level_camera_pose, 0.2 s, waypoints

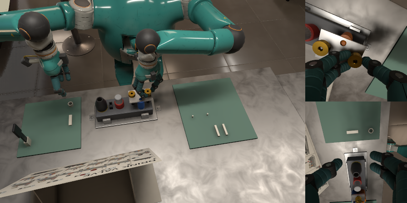R -292 615 493, 1 100 0, -14 0 99, 48, tips 0 -33 146, 12 32 146, -12 32 147. L -12 696 533, 0 100 0, 88 0 48, 17, tips 0 18 145, 12 -17 146, -12 -16 146. Base. Camera 821, 1 82 57, 100 -1 0
R427654373501600500486500599048t500500500i500500500m500500500 L497674383500600500588500548017t500500500i500500500m500500500 B500500500

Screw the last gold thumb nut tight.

Ri500499500 L497674383500600500588500548021t500502500i500498500m500498500
